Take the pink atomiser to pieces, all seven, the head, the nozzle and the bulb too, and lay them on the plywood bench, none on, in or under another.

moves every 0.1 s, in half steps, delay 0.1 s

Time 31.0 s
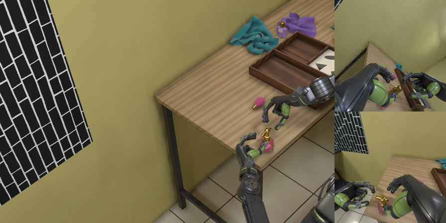C543 R557835580456582464437501578037t515521624i523574625m506573625r490541566l478539560e663799613 L544841567570504571571500430031t515476624i523431626m506430625r490460566l478460559e540844441

R495512492t500505499i500498499m500498499r500500499l500500499 L512500509t500496499i500503499m500502499
R494512493t500499500i500499500m500500501r500500501l500500501 L510498508500502500500t500502500i500499500m500499500r500500501
R494514493t500504500i500497500m500498500r500500499l500501500 L510498508t500497500i500502500m500502500r500500499
R494514493t500499501r500500501l500500501 L512498509t500502501i500498501m500499501r500501500
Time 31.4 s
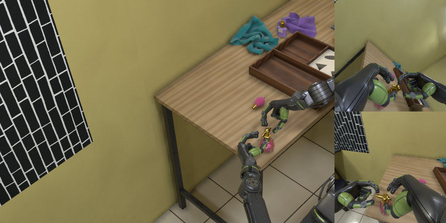C543 R555838578456582464437501578032t515524624i523572625m506572625r490540566l479539559e661801612 L546842569571503570570500429027t515474624i523432625m506432625r490460566l479461559e542845443

R494512493t500505499m500497499r500500499l500500499 L510500508503502499500t500495500i500502500m500502500r500500499
R495510496501500503500t500499500m500499500r500500501l500500501 L509500505t500501500i501500500m500500501r500500501
R497506497l501500500 L507500503m500501500
R499502497 L506496502i500499500
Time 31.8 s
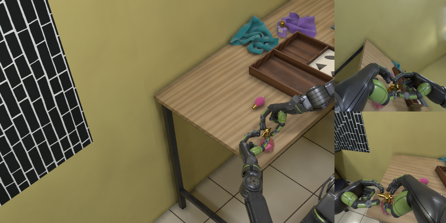C543 R554841577455582464437500578028t515526624i524570625m506569625r490540566l479539560e659803611 L548842570572501570570500428024t515472624i524433625m506432625r490460566l479461559e543847445

hold
R501500498 L502498501
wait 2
Rt500505500i500495500m500494500
Rt500503500i500497500m500498500
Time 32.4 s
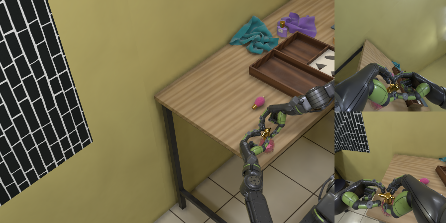C543 R553841577455582464437500578030t515525624i524570625m506569625r490540566l479539560e659804611 L548842571572501570570500428026t515474624i523432625m506433625r490460566l479461559e543847446

Rt501514497i499494499m500494498r500500498l500500498
Rt500504500i500495500m500495500r500500499l499500500
Rm500496500
Rt500499500i501500500m500501500r500500501l500500501
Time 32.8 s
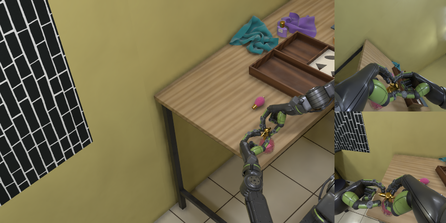C543 R553841577455582464437500578017t515532623i523564625m506564624r490540565l479539559e659804611 L548842571572501570570500428026t515474624i523432625m506433625r490460566l479461559e543847446

Rt502515495i499496498m500496498r500500499l501500499
Rt503527489i498490496m499490495r500500497l501501497
Rt503530487i497485495m499486494
Rt503527488i498484494r500500497l501500497
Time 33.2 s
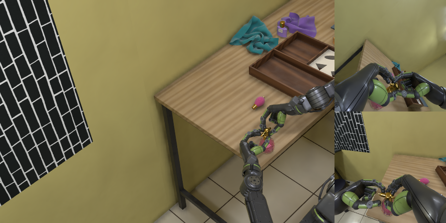C543 R553841577455582464437500578014t516534623i524564625m506563624r490540564l479539558e659804611 L548842571572501570570500428026t515474624i523432625m506433625r490460566l479461559e543847446

Rt503527488i498483494m500484493r500500497l500500498
Rt503528487l500500498
Rr500500497l500500498
hold
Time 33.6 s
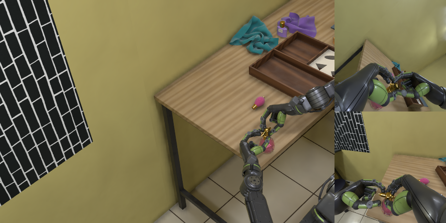C543 R553842577455582464437500578013t515535623i524562625m507562624r490540561l479540555e659804611 L548842571572501570570500428026t515474624i523432625m506433625r490460566l479461559e543847446

Rr500501497l500501498
L503498499t500497500i500503500m500502500
L504498500t500495499m500503499r500500499
Rr499501499l500501498 L506498500t500497500i500504500m500504500r499500500
Lt500497500i500505500m500504500
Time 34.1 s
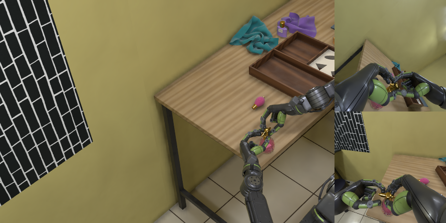C543 R553842577455582464437500578013t515535623i524562625m507562624r491541557l479541553e659804611 L548842571572501570570500428023t515472624i523434625m506434625r490460566l479461559e543847446

Lt500498501i500505500m500504501
Rr500501499 Lt500498501i500505500m500504500
Lt500497500i500505500m500505500r501500500
Lt500495500i500506500m500505500
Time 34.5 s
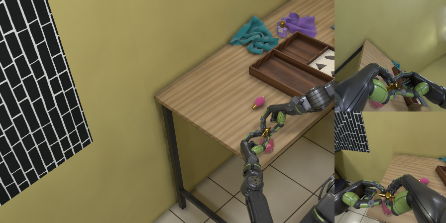C543 R553842577455582464437500578013t515535623i524562625m507562624r490542557l478541551e659804611 L548842571572501570570500428015t515469624i524439626m506439625r490460566l479461559e542847446

Lt500495500i500500499m500505500
Lt500496500i500499499m500505500
R502498501500500500500 Lt500495500m500500499
Lt500497499i500503500m500502499
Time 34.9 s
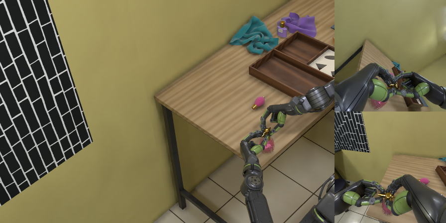C543 R553842577455582464437500578013t515535623i524562625m507563624r490542556l478541551e659804611 L548842571572501570570500428007t515464625i524441625m506444626r491460566l479461559e542847446

Lt501490497i499507499m499506497r499500498l500499498
Lt501485494i498510497m499510496r500500497
Ll501500497
Lt501485495i498509497r500500497l501500497
